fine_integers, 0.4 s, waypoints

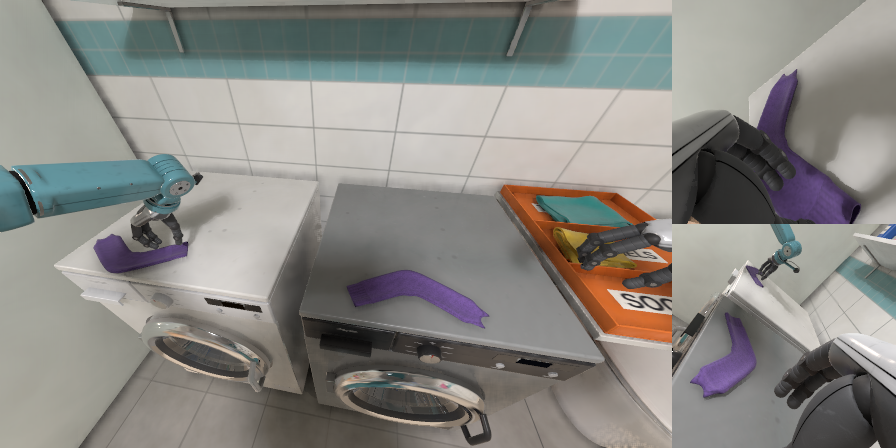R 473 -405 165, 8 24 -97, 30 92 26, 52, tips 15 13 124, 21 81 125, 4 81 125. L 528 518 48, 0 0 -100, 21 -98 0, 39, tips 15 -20 124, 21 -74 125, 4 -74 126. Base. Head 9 40. Camera 175 13 465, 76 11 -65, 15 -99 0
47290,-40485,16475,4813,30369,3950,5218,1486,1339,12405,2135,8050,12532,396,8064,12531,52771,51846,4763,-31200,-3288,62,3927,1499,-1954,12429,2104,-7394,12526,397,-7369,12558,0,0,0,1490,7013

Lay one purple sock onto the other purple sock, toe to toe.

47290,-40486,16474,4813,30369,3949,5200,1498,1311,12406,2132,8066,12520,393,8076,12528,52644,52262,1668,-31283,-3303,-82,3954,1510,-1929,12430,2102,-7401,12523,399,-7375,12555,1,-5,0,1478,7013
